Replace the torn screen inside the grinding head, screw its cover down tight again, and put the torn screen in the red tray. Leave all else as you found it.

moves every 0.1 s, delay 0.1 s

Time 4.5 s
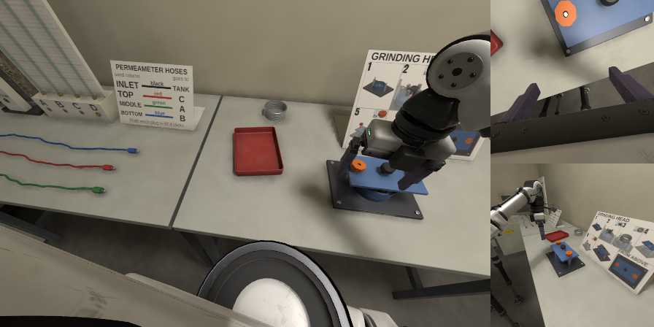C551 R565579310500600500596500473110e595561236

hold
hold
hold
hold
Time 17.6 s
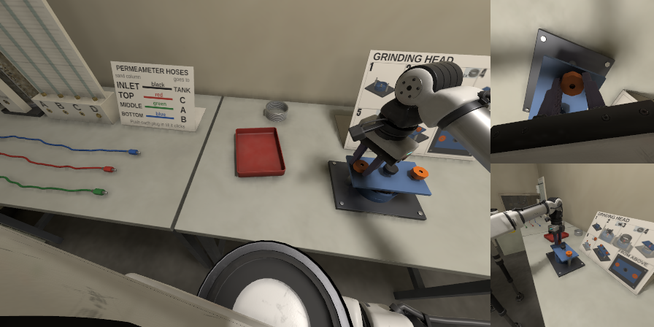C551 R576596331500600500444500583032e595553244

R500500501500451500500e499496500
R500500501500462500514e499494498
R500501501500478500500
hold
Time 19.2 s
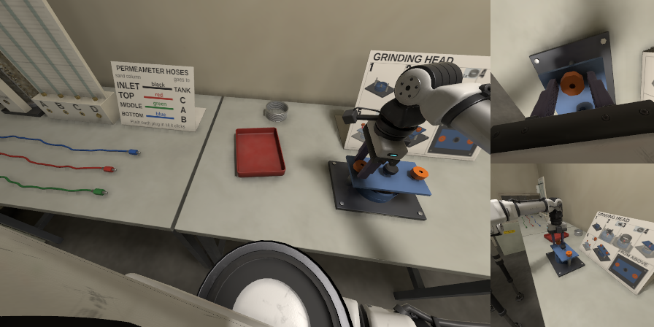C551 R576596331500600500528500596046e591541242

R501500500500558500500
R500500501500559500500e501503501
R500500500500559500500
R500500500500558500500e500500500
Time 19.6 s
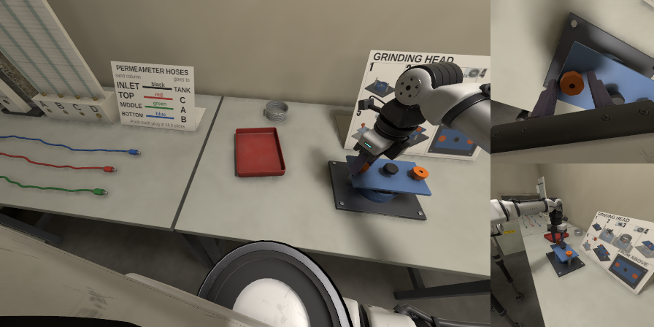C551 R576596331500600500591500542046e591541242

R500500500500558500500e500500500
R500500501500559500500e500499500
R500500500500559500500e500500501
R499499500500558500500e500500500
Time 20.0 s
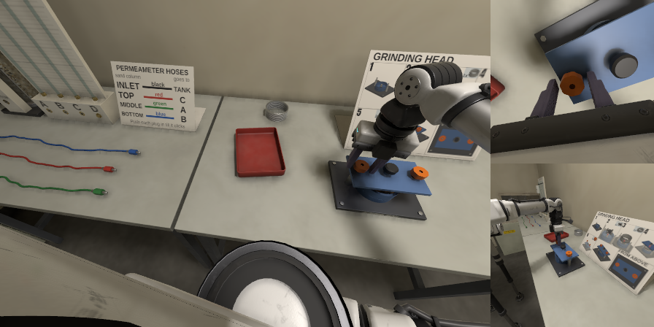C551 R575596331500600500591500460046e591541242

R499500500500558500500e502505500
R500500500500559500500
R501500499500559500500e500501499
R500499499500558500500
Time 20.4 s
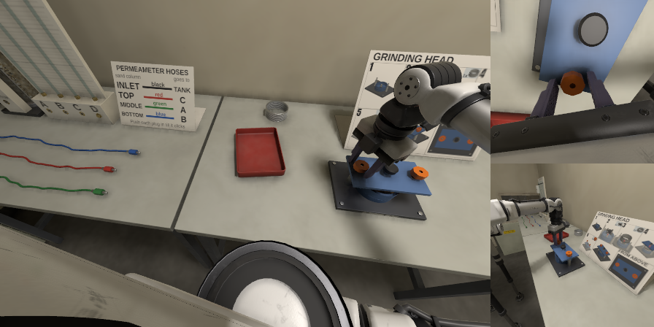C551 R575596331501600500530500405046e591541242

R500500500500558500500e502505500
R500500500500557500500
R500501501501549500500
R500500500500538500460
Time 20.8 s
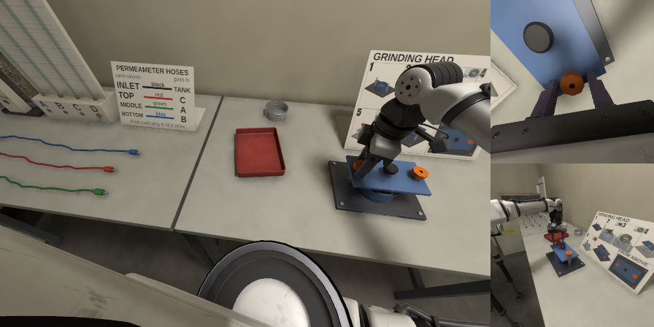C551 R575596331500600500450500413046e591541242

R499500500500522500460
R500500500500508500460
R500500500500501500460
R500499499500500500467
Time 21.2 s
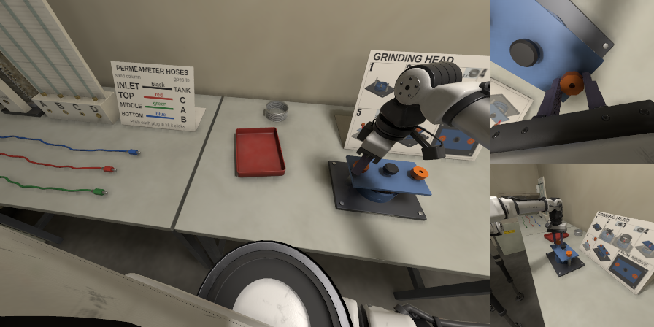C551 R575596332500600500429500430033e590538242

hold
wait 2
R500499499500485500500
R500499499500470500500e503508500
R500499499500456500500
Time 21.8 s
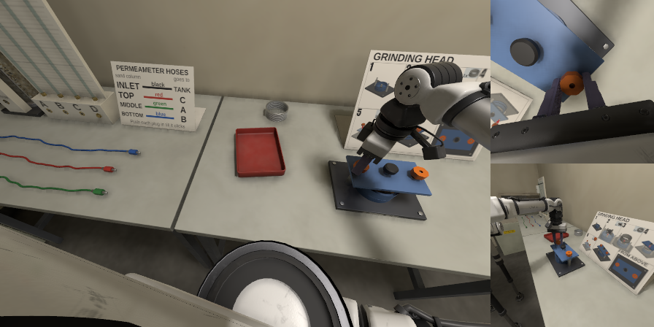C551 R575596331500600500434500425033e590539242

R500499499500446500500
R500499499500441500500e507521502
R500499499500441500500
R500499500500441500500e505517504
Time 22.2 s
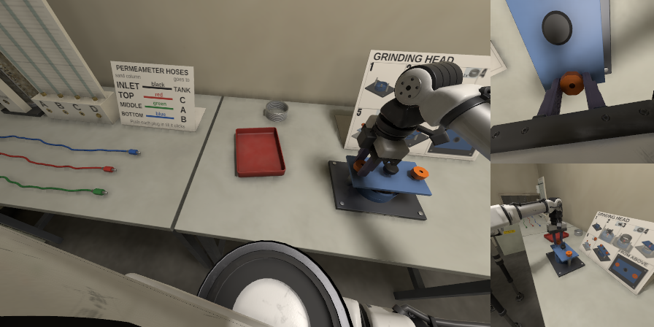C551 R575596331500600500500500400033e593546243

R500499500500441500500
R500499500500442500500e502508502
R500499500500442500500e499497501
R500499500500441500500
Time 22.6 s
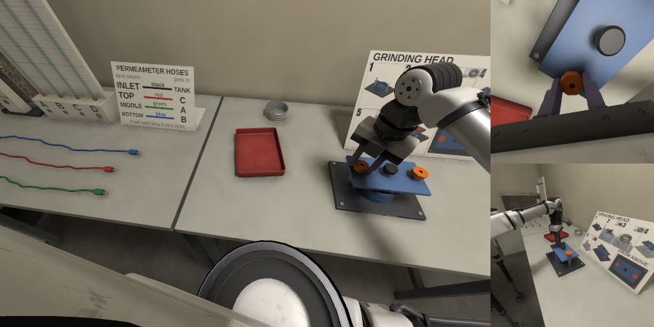C551 R575596331500600500575500434033e595553244

R500499500500441500500e500500501
R500499501500441500500e499495500
R499499501500442500500e500499501
R499499501500442500500e499496501
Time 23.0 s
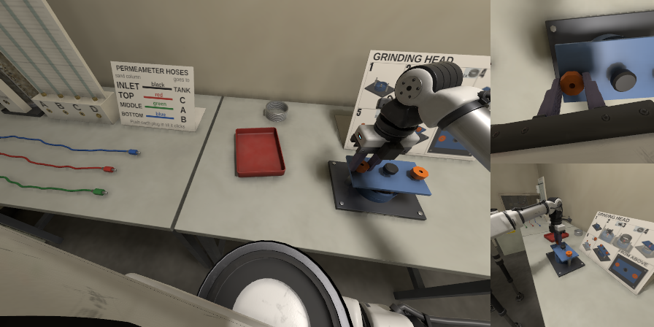C551 R575596330500600500599500514033e594552244

R499499501500441500500e500499501
R499499501500441500500e501504503
R499499501500441500500e500499500
R499500500500441500500e500500500
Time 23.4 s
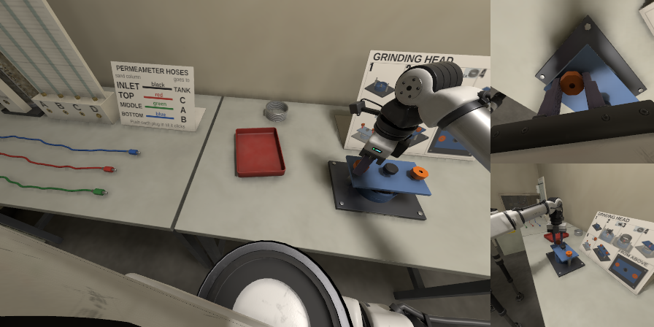C551 R576596331500600500555500583033e595553244

R499500500500441500500e499496499
R499500500500441500500e499496499
R499500500500441500500
R499499499500441500500e500501500
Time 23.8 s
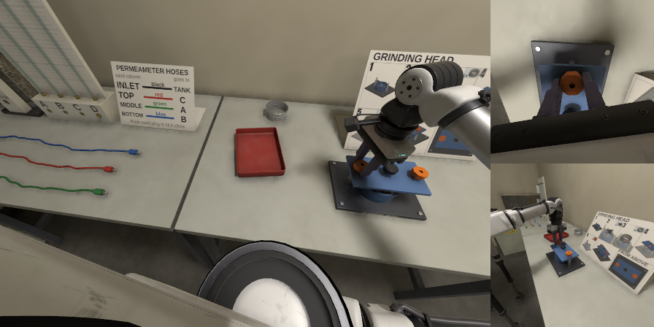C551 R576596331500600500474500596033e594552244

R499499499500443500500e499497499
R499499499500451500500
R499499499500462500514e502508502
R499499499500478500500
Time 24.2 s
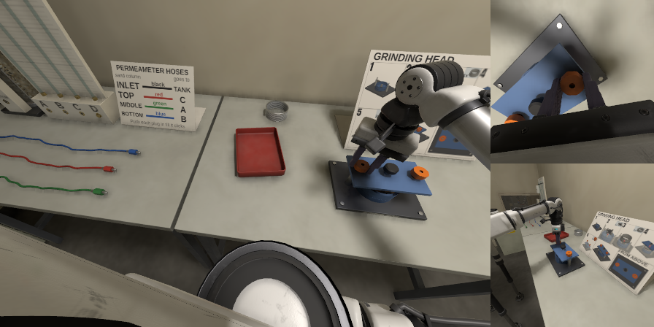C551 R576595332500600500412500548033e595553244

hold
hold
R500500499500500500500
hold
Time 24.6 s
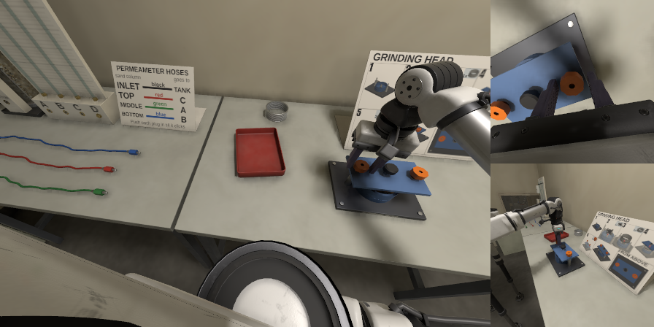C551 R576596331500600500405500530047e595555245

R500501500500503500500
R500500501500515500500
R500500501500528500500e498491498
R500500501500543500500e496484498
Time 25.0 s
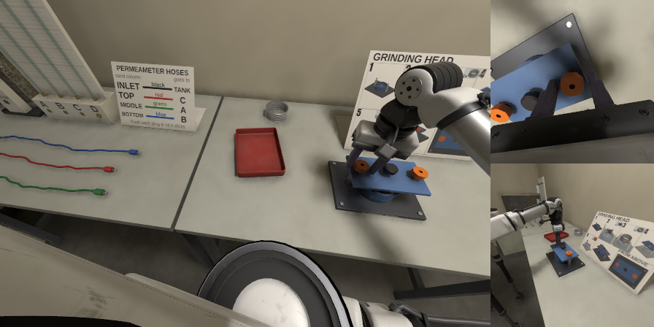C551 R576596331500600500408500538047e595555244

R500500500500553500500
R500499500500558500500e495482497
R500500500500558500500e494479497
R500499500500558500500
